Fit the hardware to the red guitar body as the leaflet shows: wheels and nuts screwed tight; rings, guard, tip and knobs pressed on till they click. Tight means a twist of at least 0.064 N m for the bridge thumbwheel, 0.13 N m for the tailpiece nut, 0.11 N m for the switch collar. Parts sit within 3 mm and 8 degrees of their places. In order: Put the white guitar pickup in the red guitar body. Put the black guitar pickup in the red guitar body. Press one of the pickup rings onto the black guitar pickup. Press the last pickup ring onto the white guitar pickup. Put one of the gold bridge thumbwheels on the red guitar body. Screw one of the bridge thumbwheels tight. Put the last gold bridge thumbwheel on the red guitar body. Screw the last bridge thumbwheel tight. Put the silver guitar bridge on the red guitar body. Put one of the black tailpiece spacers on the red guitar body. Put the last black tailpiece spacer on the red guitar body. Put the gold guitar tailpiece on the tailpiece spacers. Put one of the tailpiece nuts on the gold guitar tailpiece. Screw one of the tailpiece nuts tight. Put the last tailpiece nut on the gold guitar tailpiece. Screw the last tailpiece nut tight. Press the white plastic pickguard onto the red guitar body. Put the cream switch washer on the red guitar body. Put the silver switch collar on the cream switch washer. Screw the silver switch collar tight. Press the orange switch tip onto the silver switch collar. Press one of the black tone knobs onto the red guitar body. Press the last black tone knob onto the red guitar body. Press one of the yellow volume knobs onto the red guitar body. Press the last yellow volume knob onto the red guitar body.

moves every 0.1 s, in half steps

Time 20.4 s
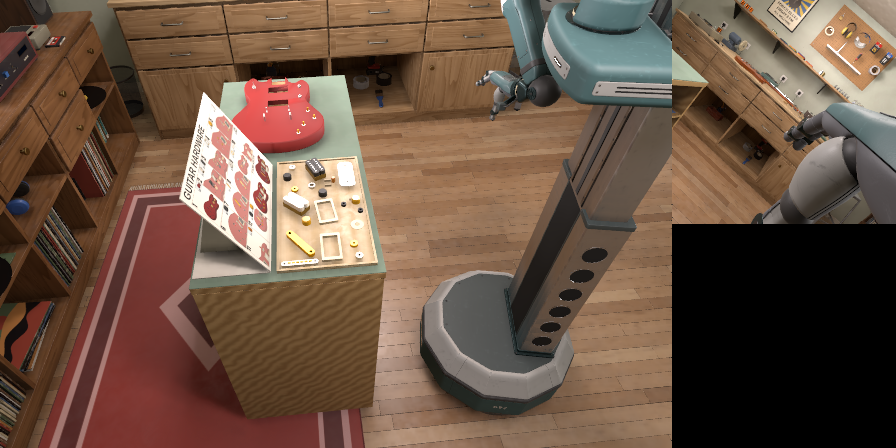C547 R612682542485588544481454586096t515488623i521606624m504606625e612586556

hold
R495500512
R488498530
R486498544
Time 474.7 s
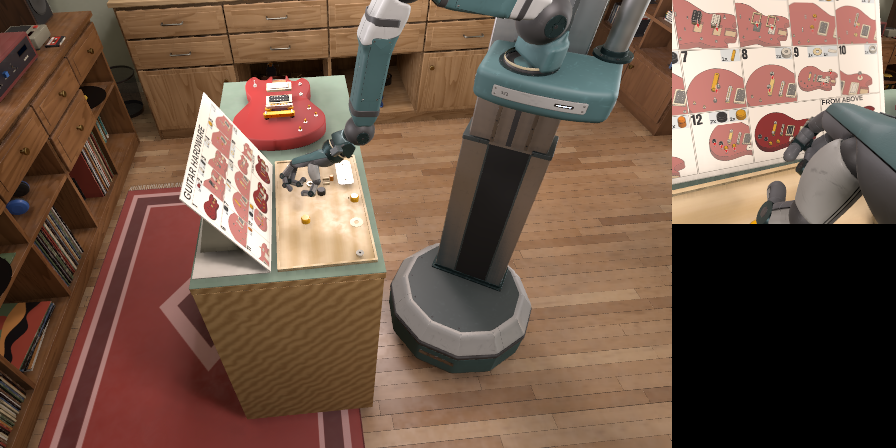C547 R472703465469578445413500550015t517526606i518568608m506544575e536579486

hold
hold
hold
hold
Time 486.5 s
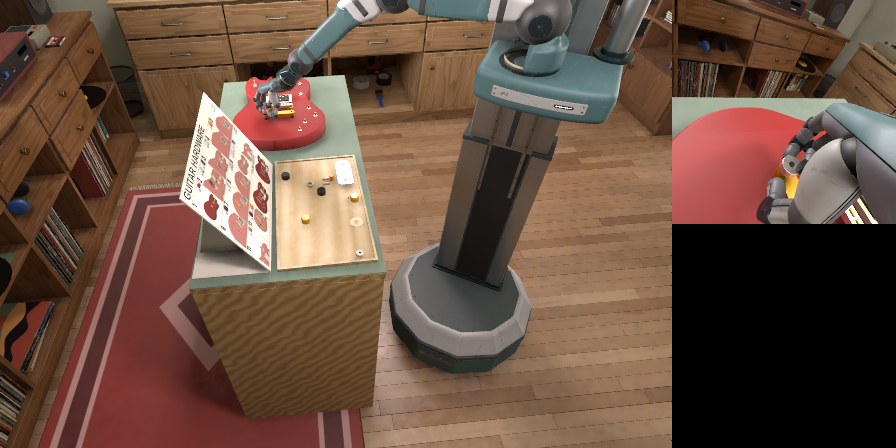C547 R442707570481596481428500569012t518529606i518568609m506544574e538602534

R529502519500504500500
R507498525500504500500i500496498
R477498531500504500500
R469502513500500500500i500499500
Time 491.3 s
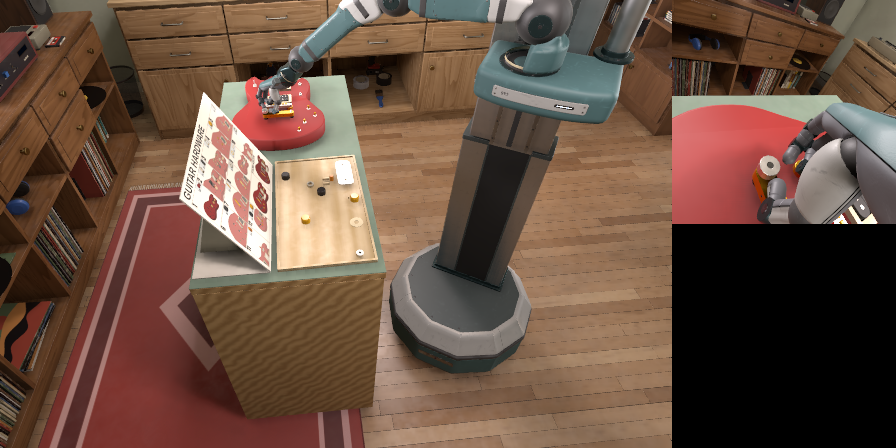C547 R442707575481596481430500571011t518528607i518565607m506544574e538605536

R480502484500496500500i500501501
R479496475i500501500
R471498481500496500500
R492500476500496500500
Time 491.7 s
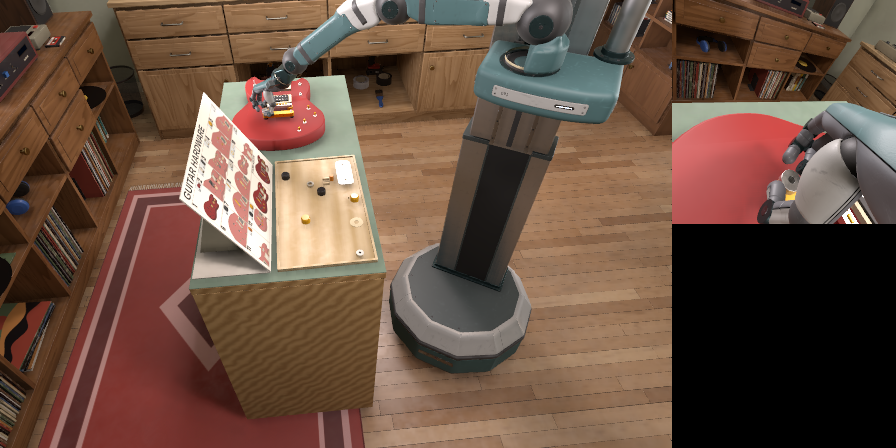C547 R437707570482596480427500569012t518527607i518565608m506544574e537609534

R521500471
R532498489500500500500t500501499
R522500515500504500500
R524502525
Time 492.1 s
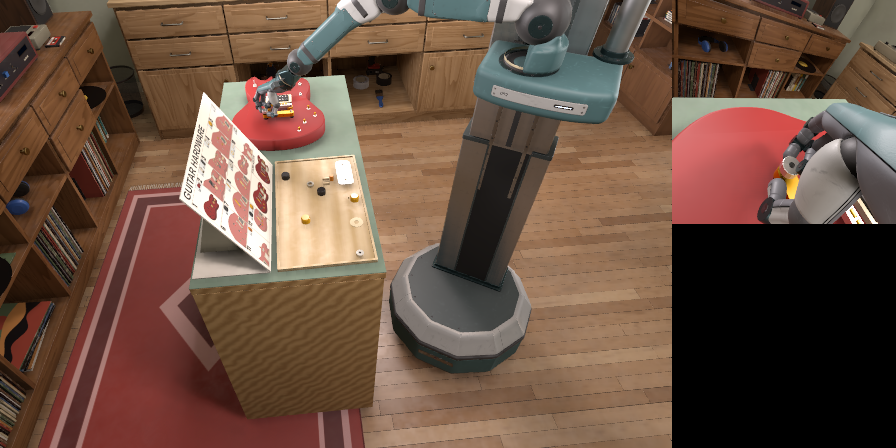C547 R441707570481596481428500569012t518529606i518568608m506544574e537603534

R531502520500504500500
R508498527500504500500i500496499
R476500532500504500500i500496499
R468502511500500500500i500499500
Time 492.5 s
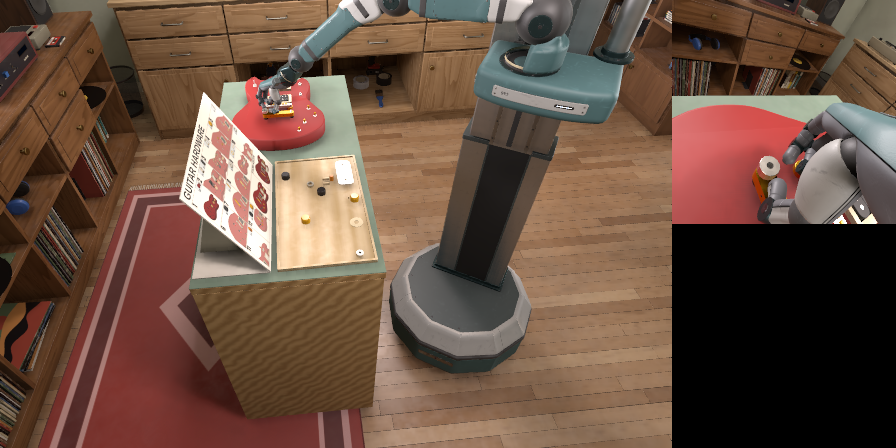C547 R441707575481596481430500571012t517528606i518564607m506544574e538605536

R480502484500496500500
R479496475t501501500i500501500
R471498481500496500500
R491500478t503501500
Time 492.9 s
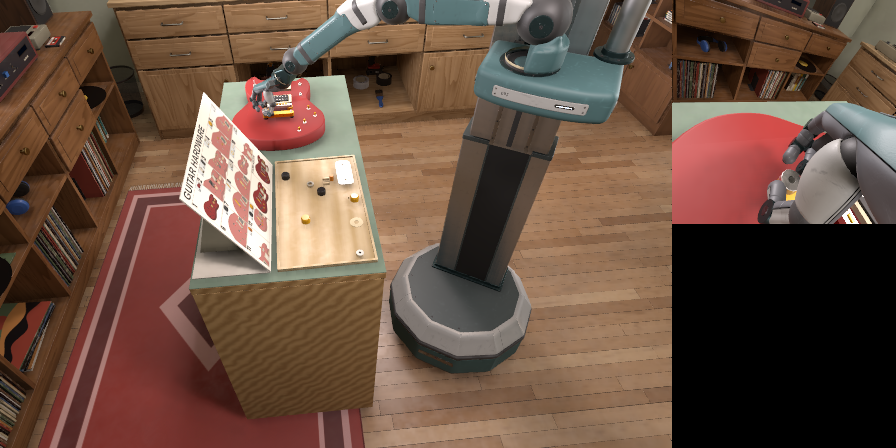C547 R437707570482596480427500569012t518528607i518565607m506544574e537609534

R521500471500498500500
R532498489500500500500
R522498515500504500500t500500499
R524502525t499500500
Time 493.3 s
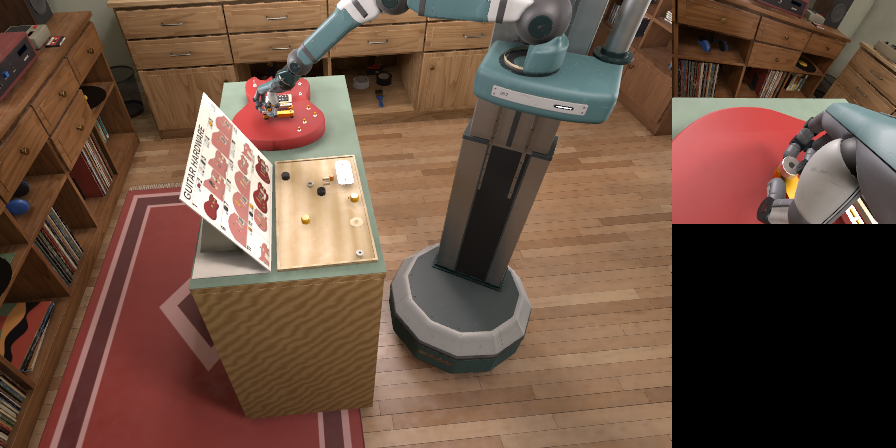C547 R441707570481596481428500569012t518529606i517568608m506544574e537603534

R531502520500504500500i500496499
R508500527500504500500
R476500532500504500500i500496499
R468500511500500500500i500499500
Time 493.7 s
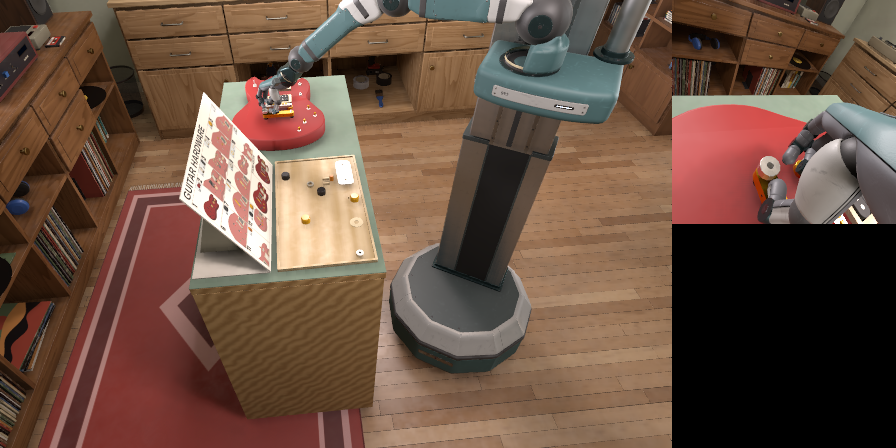C547 R441707575481596481430500571011t517528607i518564608m506544574e538605536

R480500484500496500500i500501500
R479498475i500501500
R472498480501496501500t503501499
R492500476500496500500t503502499
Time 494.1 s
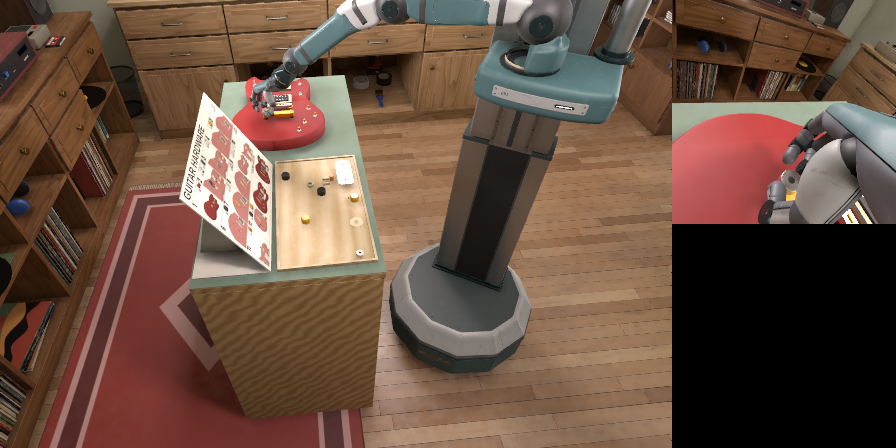C547 R437707570481596481427500569012t517527607i518565608m506544574e537609534

R523500472
R532498492500500500500
R522498515500504500500
R524502525t499500500
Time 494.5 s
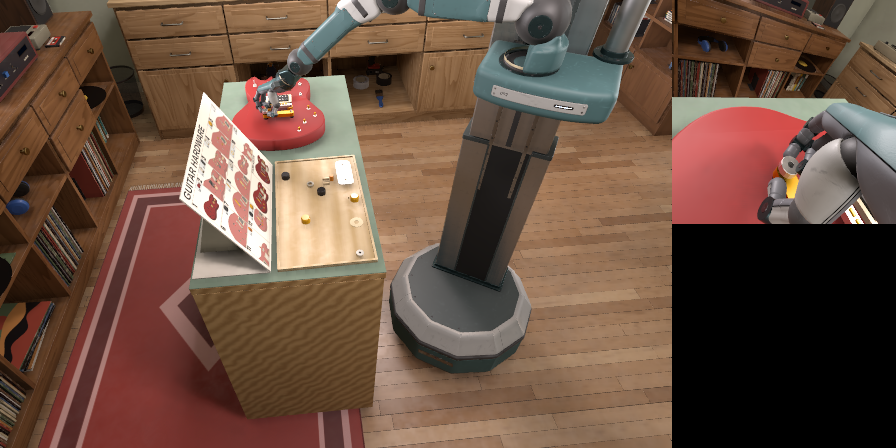C547 R441707570481596481428500569012t518529606i517568609m506544574e538603534

R529502519500504500500i500496498
R507500525500504500500i500495498
R476500532500504500500
R469502513500500500500i500499500
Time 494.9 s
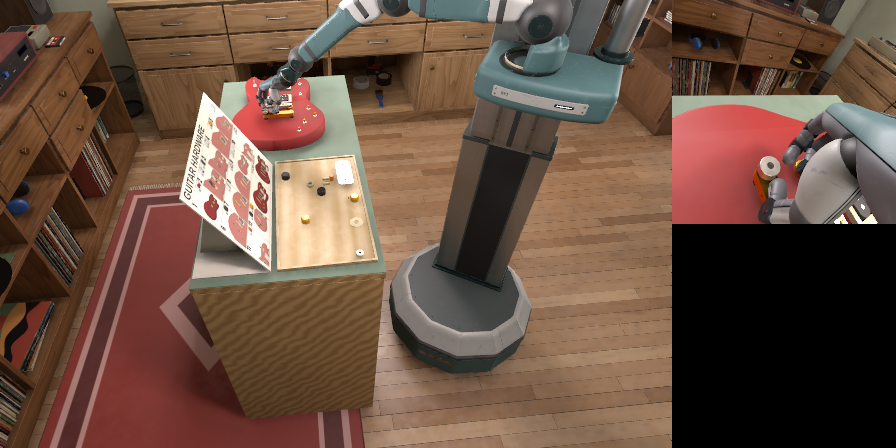C547 R441707575481596481430500571011t517528607i518564607m506544574e538605536

R481500485500496500500i500501501
R479496475t502501500
R472498480501496501500
R491500478501496501500
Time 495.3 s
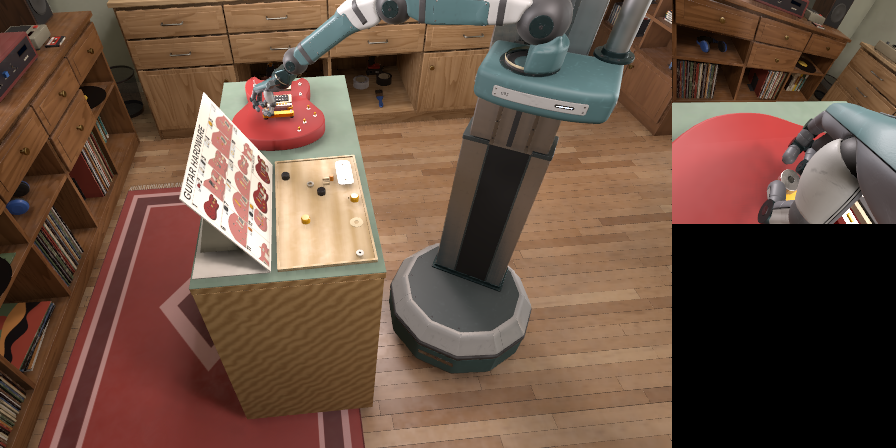C547 R437707570481596481427500569012t518528607i518565608m506544574e537608534

R520500472t502502499
R531498490500502500500
R520498516500504500500t499500500
R514502532499506499500
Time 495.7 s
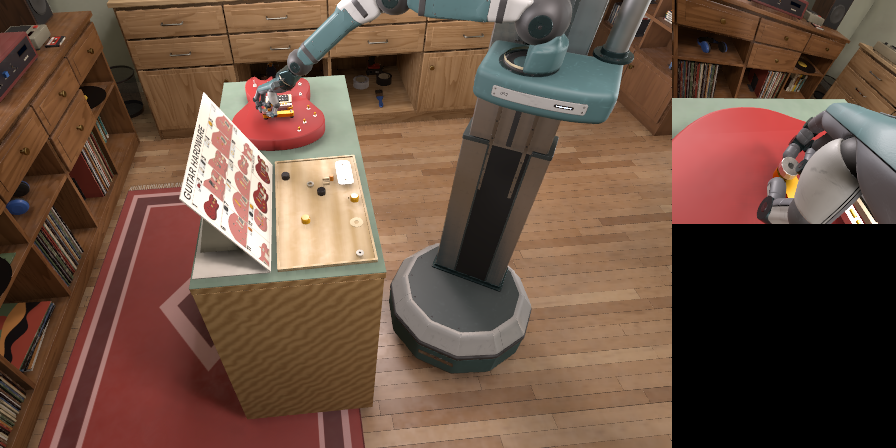C547 R441707569481596481428499569012t518529606i518568609m506544574e538603534

R515502533499506499500i500497498
R511498521i500498499
hold
hold
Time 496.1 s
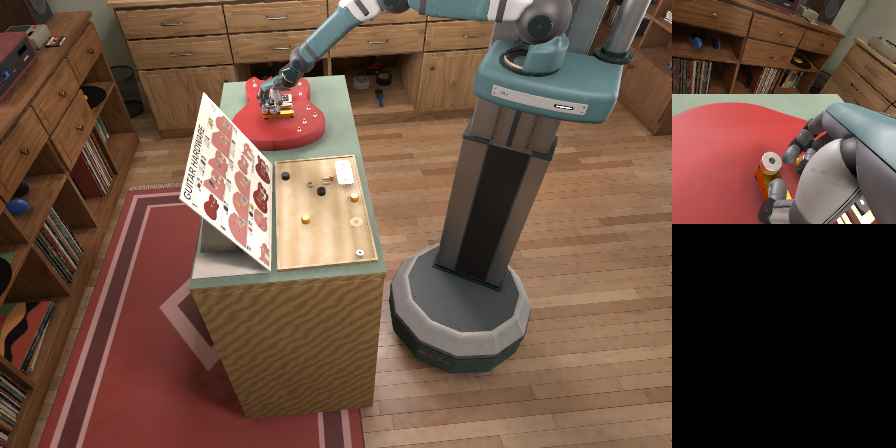C547 R443707574481596481430500571011t517529607i518565608m506544574e538603536

hold
R500500500
hold
R494500503
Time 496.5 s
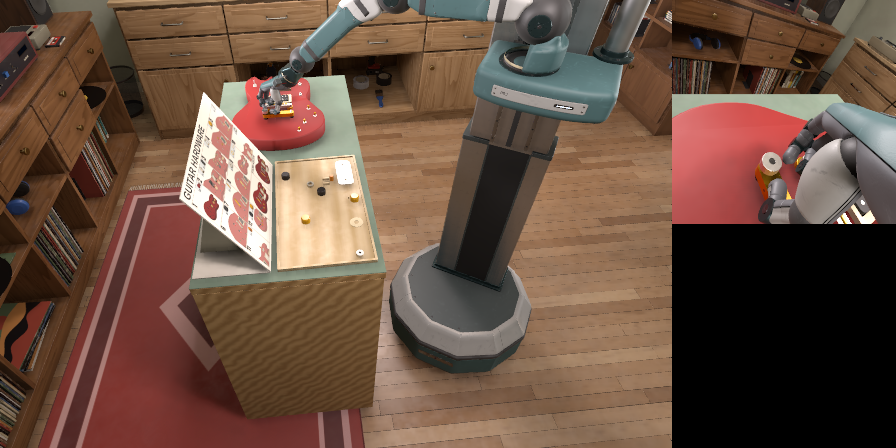C547 R443707574481596481429500571011t517529607i518565608m506544574e538603536

R485500513
R482500508
R485500486500498500500
R483498474500496500500t501501499
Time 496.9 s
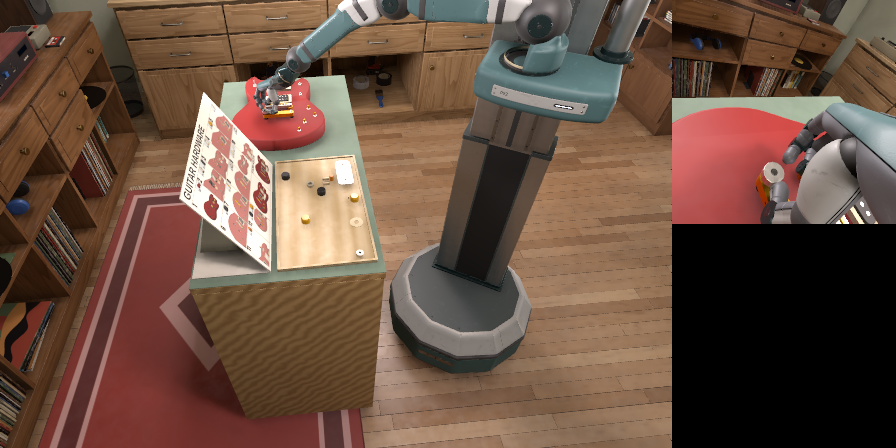C547 R440707573481596480429501570012t515528607i518565608m506544574e538607536

R472498477501496501500
R479500481501496501500t504501499
R509500473500496500500t503502499
R530500479
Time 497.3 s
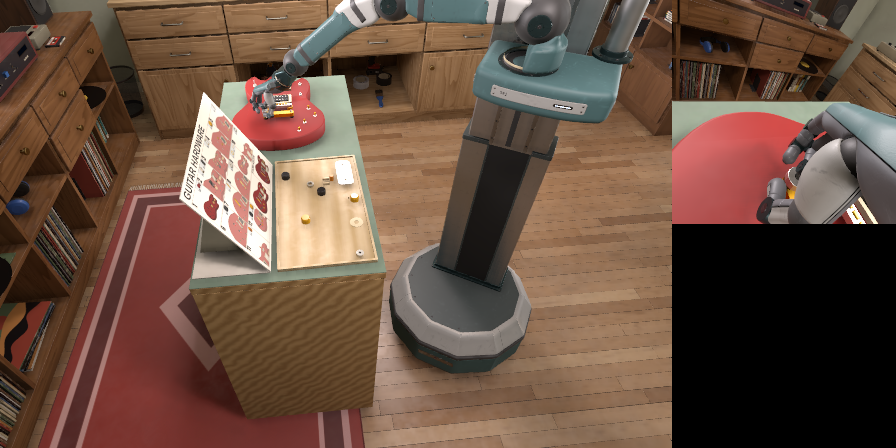C547 R438708569482596480427500568011t518528606i518565608m506544574e537606533

R527496503500502500500t500501500
R519498520500504500500t499500500
R529502521499506499500
R521500522
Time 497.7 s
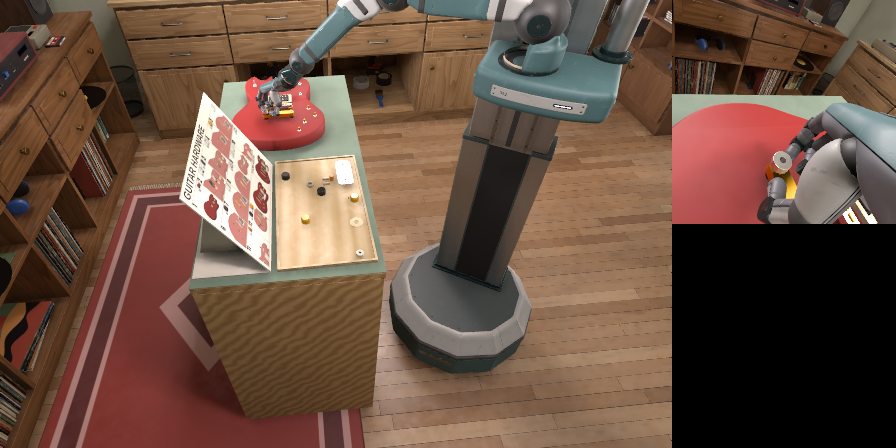C547 R444707571481596481429500570012t518529606i517568609m506544574e538601535

R491500530500504500500i500496498
R471500520
R476502497500498500500i500499500
R481498480501496501500i500500501
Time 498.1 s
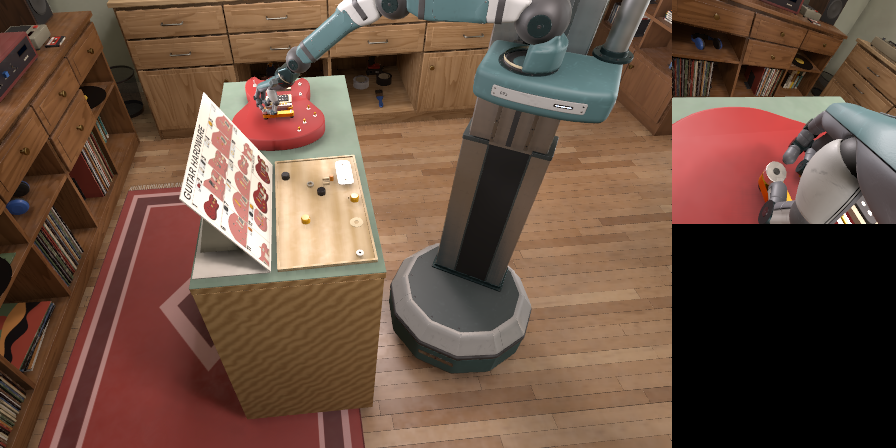C547 R440707574481596481429501570012t516527607i518565607m506544574e538606536

R475498483501496501500
R481498482
R507500474500498500500t501502499
R528498482
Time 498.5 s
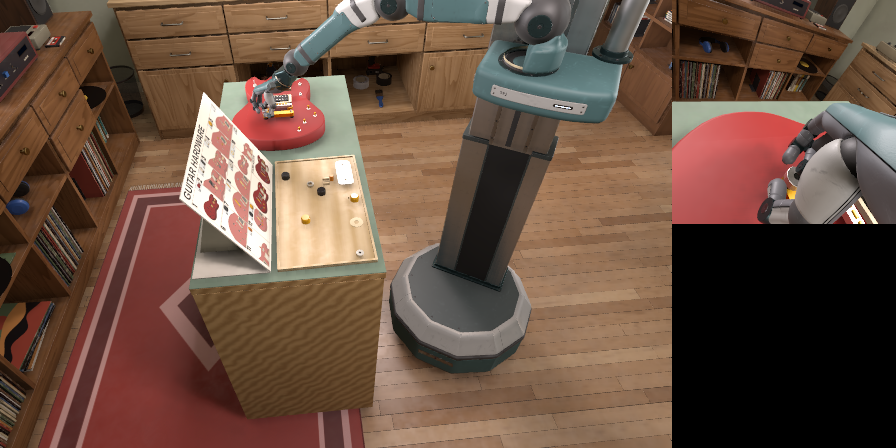C547 R439707568481596480427500568011t518529606i518565608m506544574e537606534

R524496503500502500500
R518498519500504500500i500500499
R526502519499504499500
R518502519499504499500t500499500i500497498
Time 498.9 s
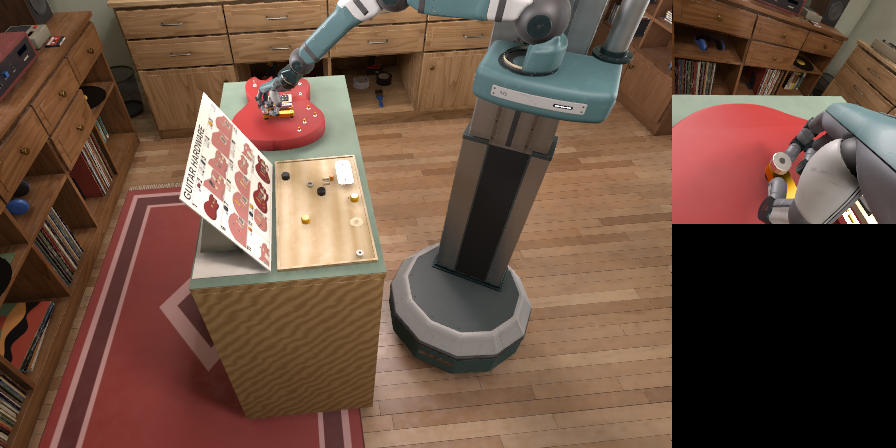C547 R443707571481596481429500570012t518529606i517568608m506544574e538601535

R493500529500504500500
R474500519
R477500495500498500500
R481498480501496501500
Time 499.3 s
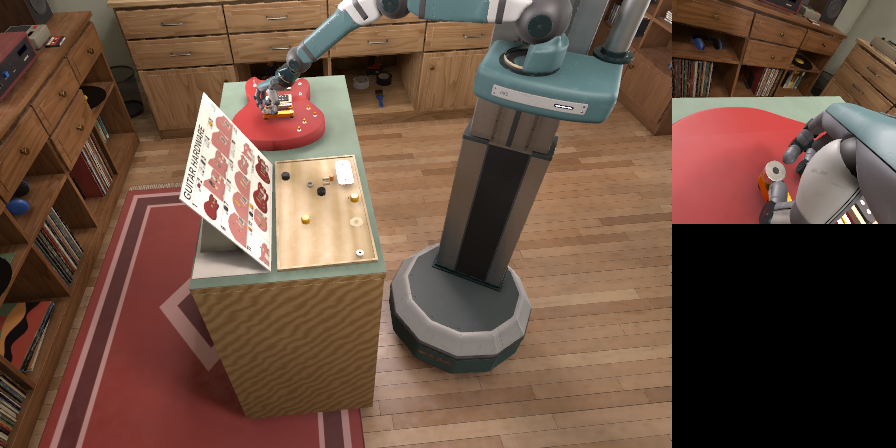C547 R440707573481596480429500570012t516527607i518565607m506544574e538606536

R472500483501496501500t502502500i500500501
R482500484500496500500
R510500474
R528498482t501503499
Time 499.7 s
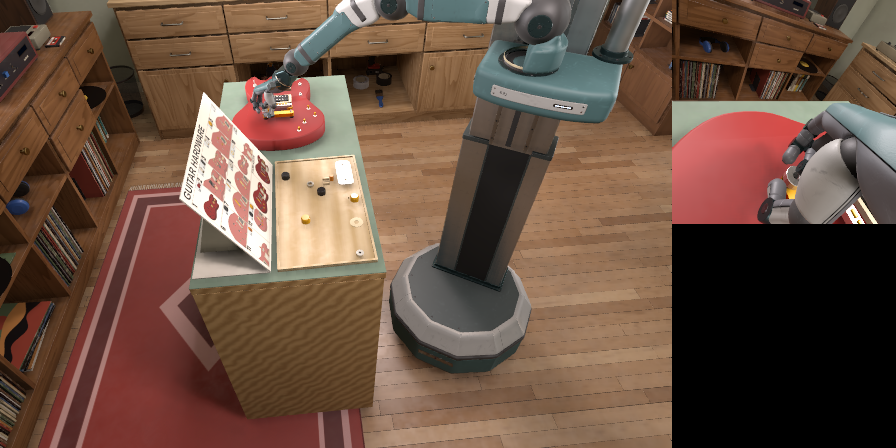C547 R439707568481596480427500568011t518529607i518565608m506544574e537606534

R523498505500502500500t500501500
R518500519500504500500t500500499
R528502517i500498498
R519500518500504500500t500499500i500497498
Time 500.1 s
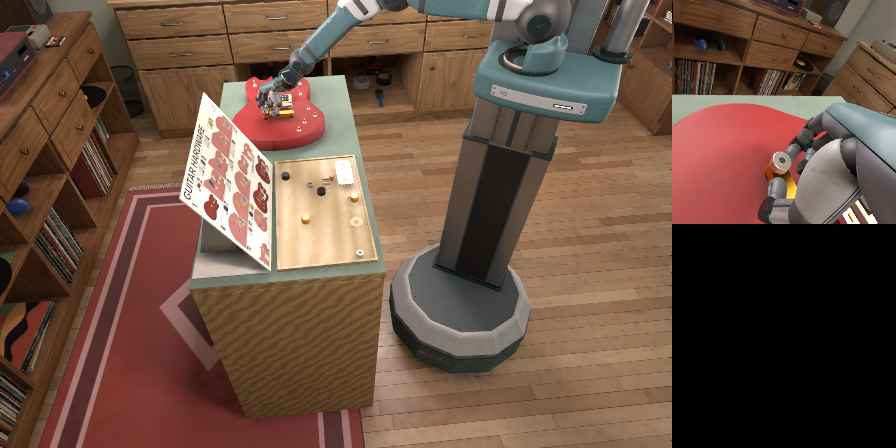C547 R443707571481596481429500570012t518529606i517568609m506544574e538601535

R491500527
R473502521
R477502498499498499500
R482498481500496500500i500500501
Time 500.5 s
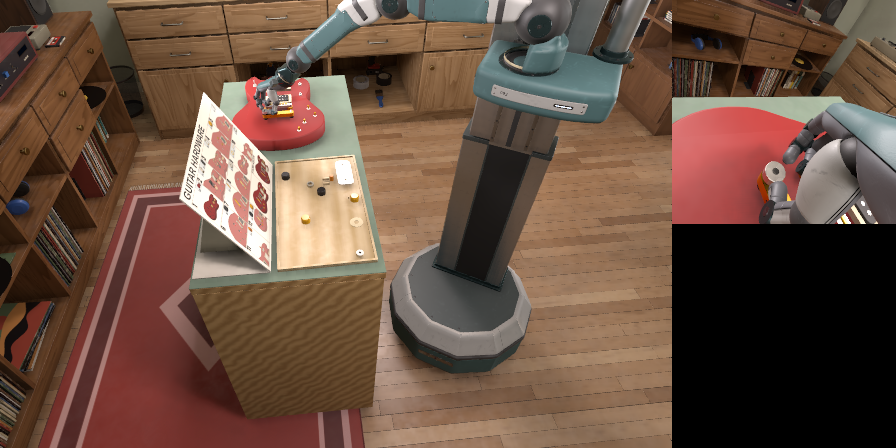C547 R440707574481596481429500570012t516527607i518565607m506544574e538606536

R474498481
R482498481500496500500t502502499
R507498474
R527498479
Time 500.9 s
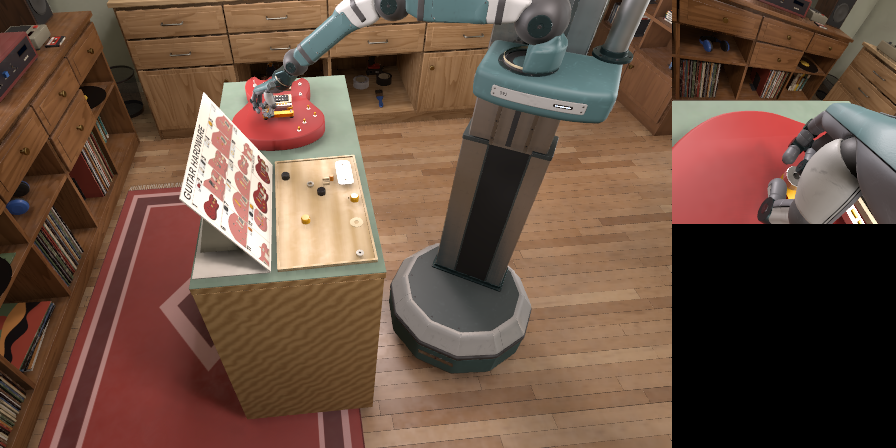C547 R439707568482596480427501568011t518529606i518565608m506544574e537606534

R524496503501502501500
R519500520500504500500i500500499
R526502519t500499500i500497498
R518500519500504500500
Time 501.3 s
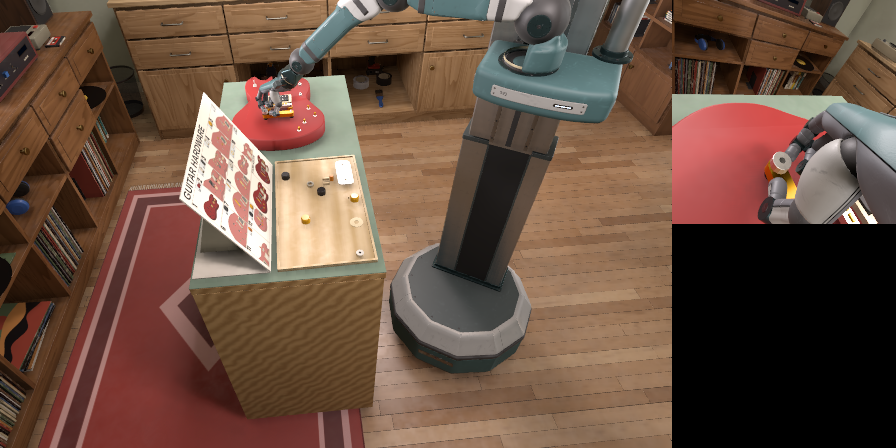C547 R443707571481596481428500570012t518529606i517568609m506544574e538601535

R491500527500504500500i501496498
R474502519500502500500
R479502497500498500500i500499500
R482498481t500501500i499501501
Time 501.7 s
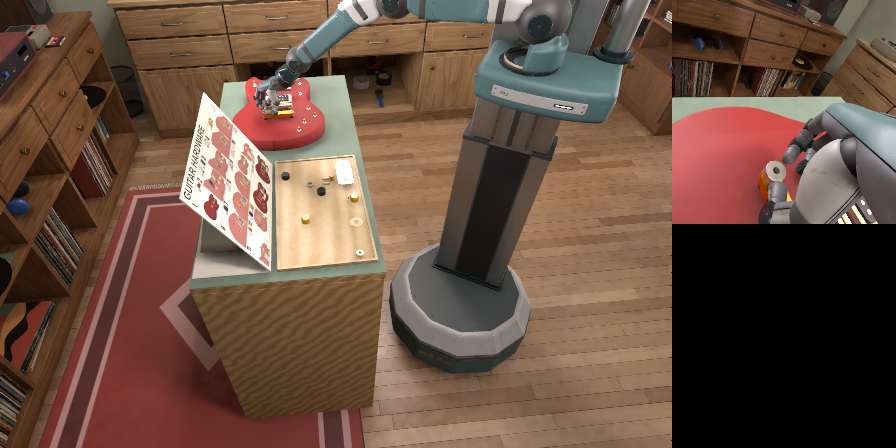C547 R440707573481596481429500570012t516527607i518565607m506544574e538606536

R472498483500496500500
R482500484500496500500
R509498476t502502499
R528498482t501502499
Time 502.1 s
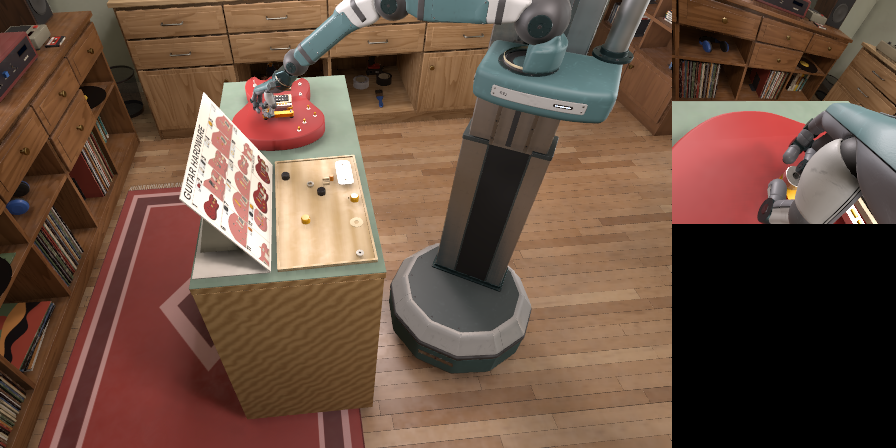C547 R439707568481596480427500569011t518528606i517566608m506544574e537606534

R524498503500502500500t500501500
R514500524500504500500
R514502532500504500500i501497498
R514500526500504500500i501496498
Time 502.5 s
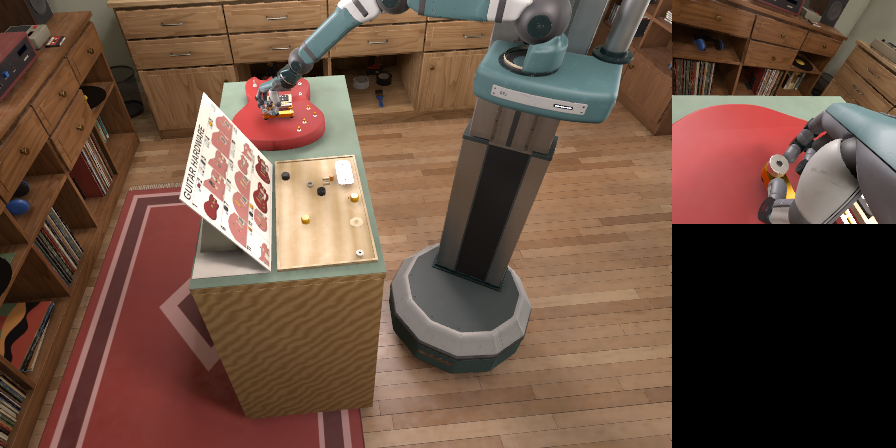C547 R442707573481596481429500570011t518529606i518566608m506544574e538603535

Ri500499500
Rt500499500
hold
hold
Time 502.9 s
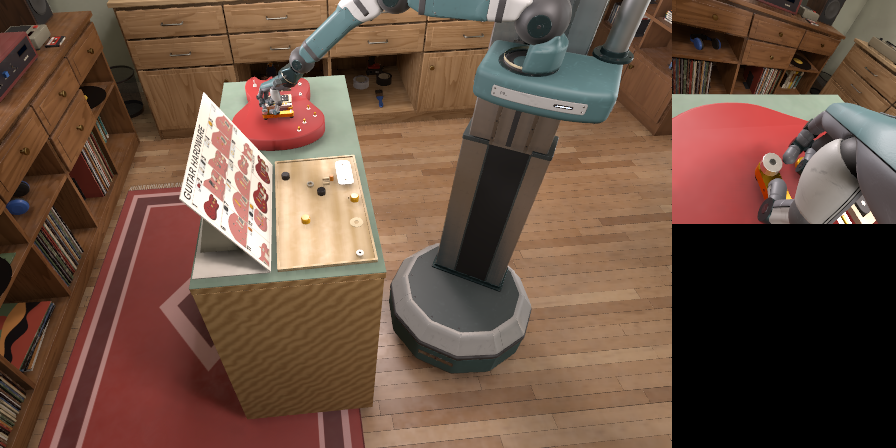C547 R443707573481596481429500571011t517528607i517565608m506544574e538603536

hold
hold
hold
hold
R492498506
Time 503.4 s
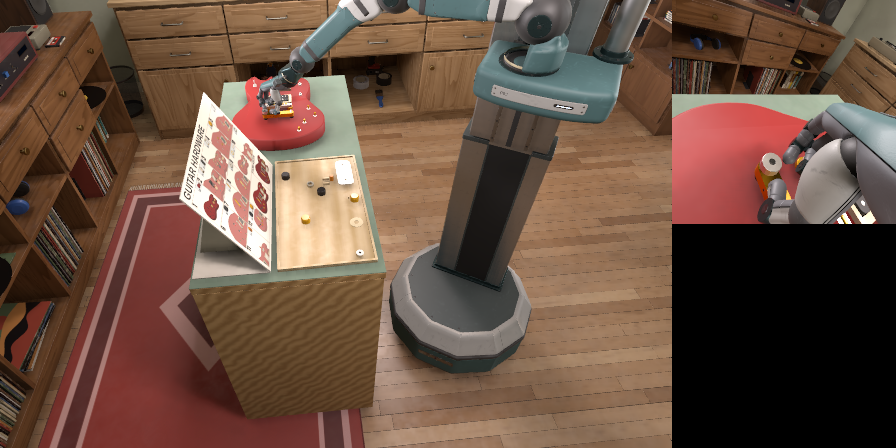C547 R443707573481596481429500571011t517528607i517565608m506544574e538603536

R483498509
R484500496500498500500
R486500479500496500500t500501500
R479498478
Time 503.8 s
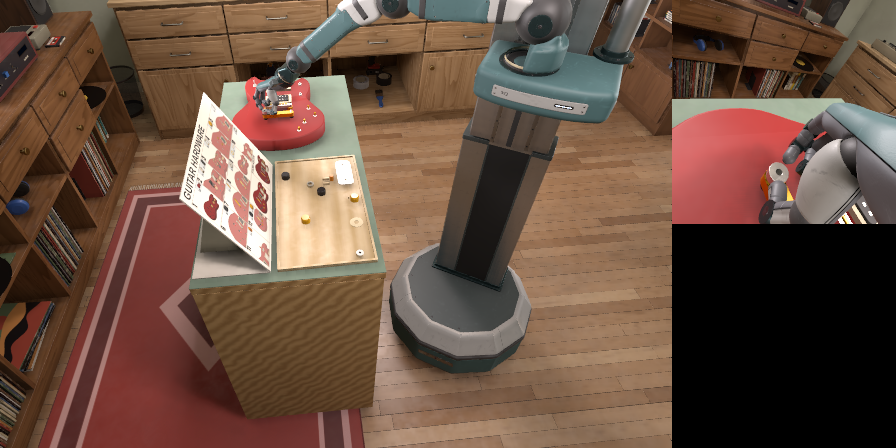C547 R440707573481596481428500570012t516528607i517565608m506544574e538606535

R475500483500496500500
R496500480t501502499
R523498475t501502499
R528498490
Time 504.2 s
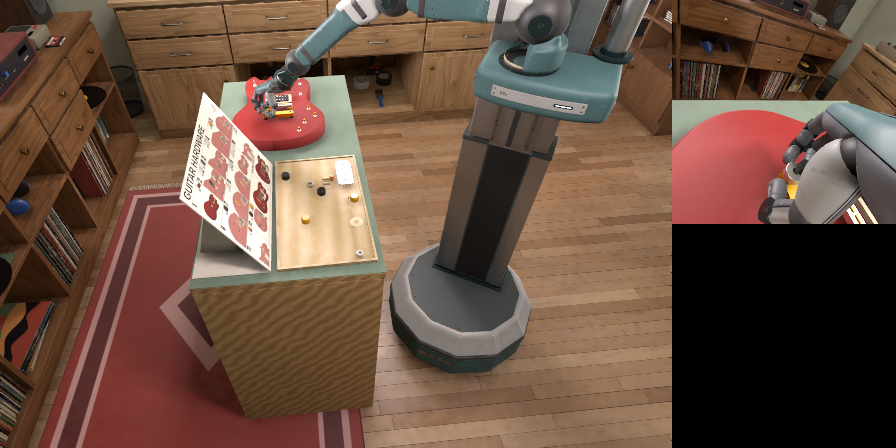C547 R440707568481596480427500568012t518529606i517567609m506544574e537604533

R518500513500502500500
R522504520499504499500t500499500
R528502517499504499500i501496498
R507500522500504500500i501495498
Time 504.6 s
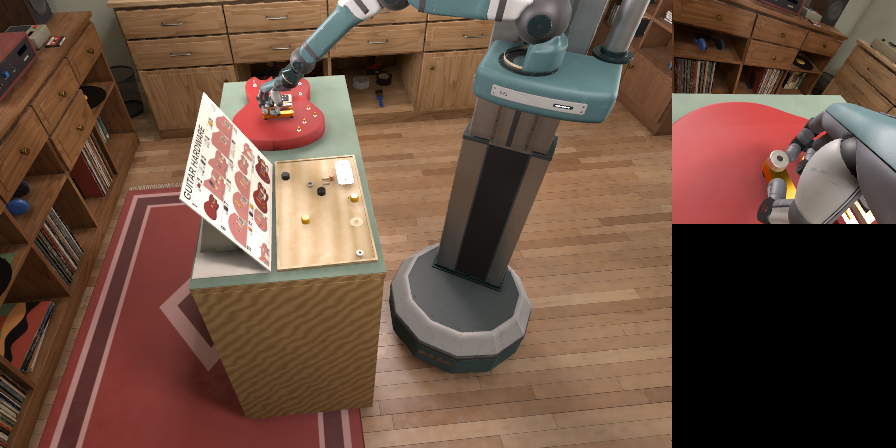C547 R444707572481596481429500570012t518528606i517568609m506544574e538601535

R481500526
R475500509500500500500i500498499
R482500487500498500500i500501500
R478498480501496501500t501502500
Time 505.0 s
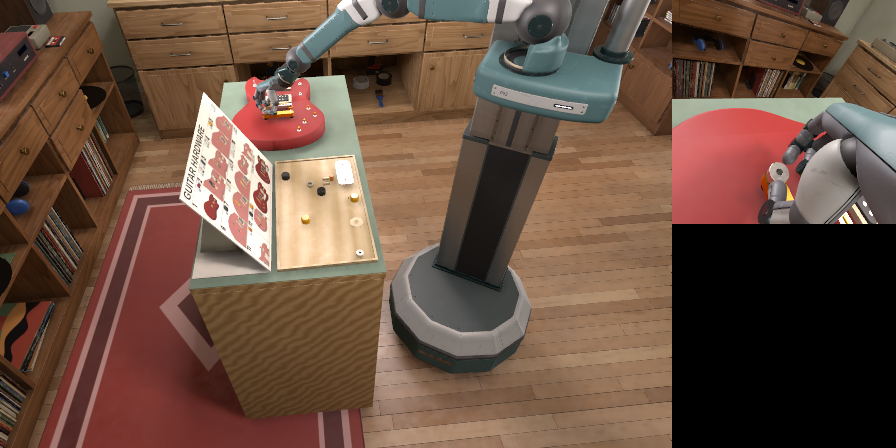C547 R440707572481596480428500570012t517527607i518565607m506544574e538605535

R474500484500496500500
R496502480
R523498475500498500500
R528498490500500500500
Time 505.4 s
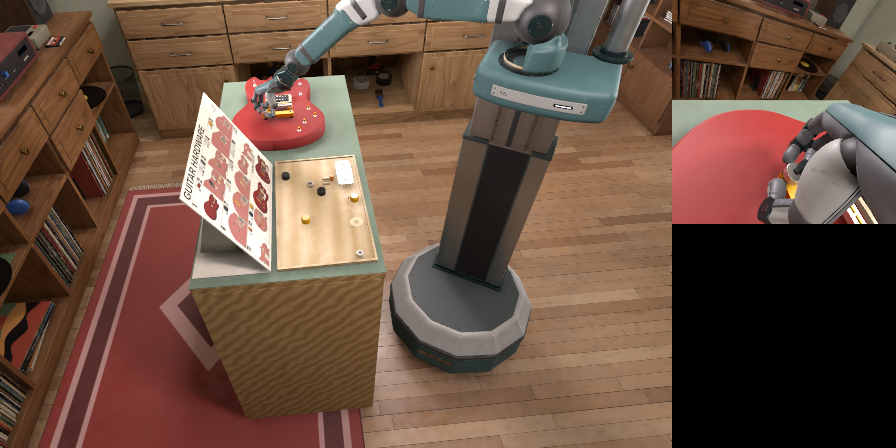C547 R440707568482596480427500568011t518529607i518567608m506544574e537604533

R519498512500502500500
R524502522500504500500i499498499
R531502523500506500500t499500500
R511502529i499497499
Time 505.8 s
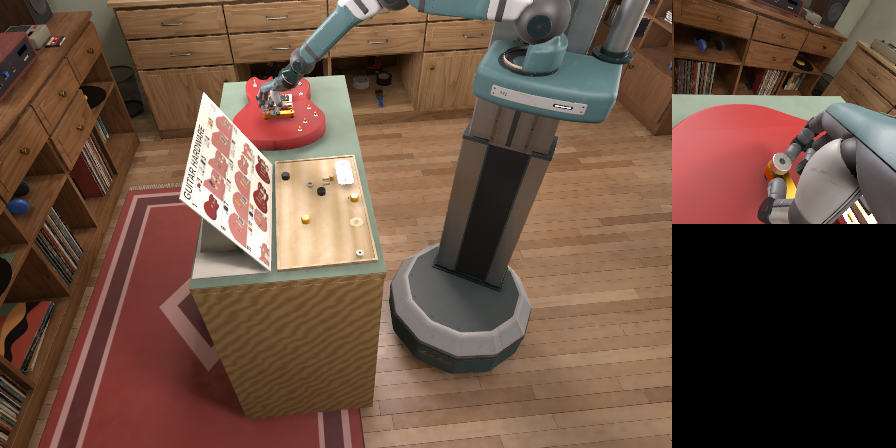C547 R444707572481596481429500570012t517529607i517568608m506544574e538600535

R484500529i501495499
R473500508i500498500
R481502485500498500500
R478498480500496500500i500501500
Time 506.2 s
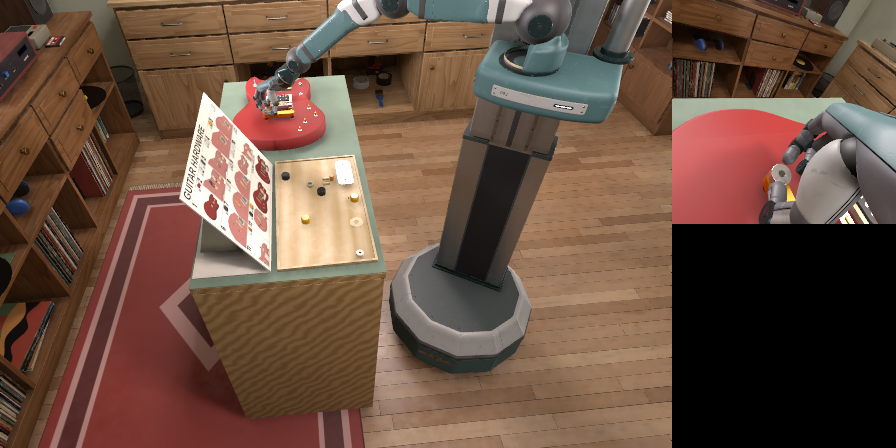C547 R440707572481596481429500570012t516527607i517565608m506544574e538605535

R475498485500496500500t502502499
R495500479
R522500474500498500500
R526498489500500500500
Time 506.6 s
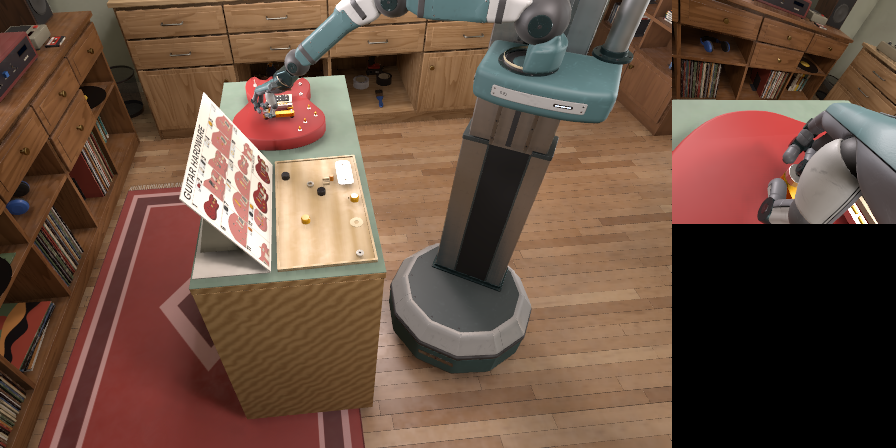C547 R440707568482596480427500568011t518529606i518566608m506544574e537604533

R519498515500504500500
R521502522
R528502520500504500500
R508498524500504500500i500497499
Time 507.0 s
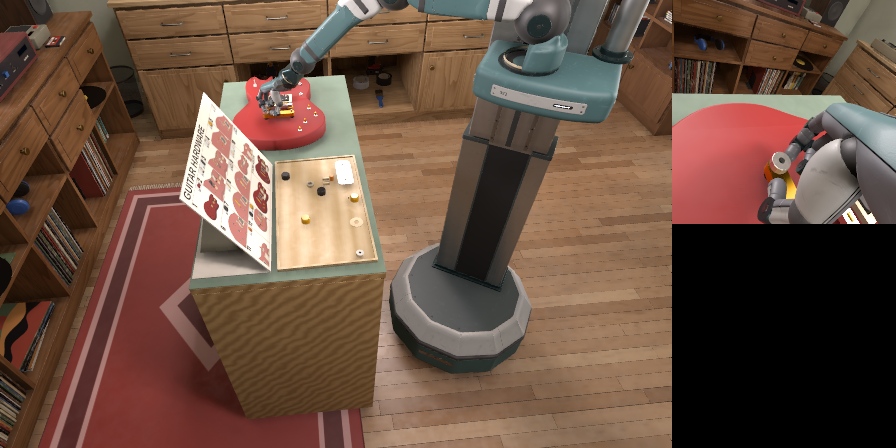C547 R444707572481596481429500570012t518529606i517568608m506544574e538601535

R483500528i500495499
R473502508500500500500i500498499
R481502485500496500500
R478496480i500501500
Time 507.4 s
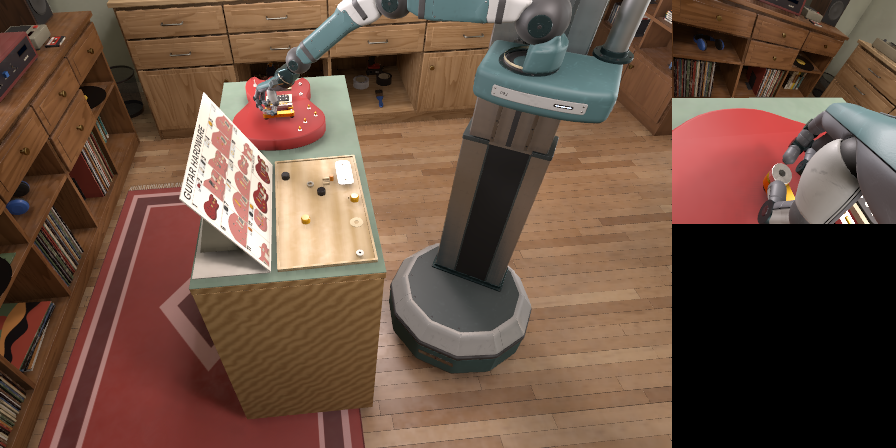C547 R440707572482596481428500569012t517527607i518565607m506544574e538606535

R475498485500496500500
R495500479
R522500474500498500500
R528496490
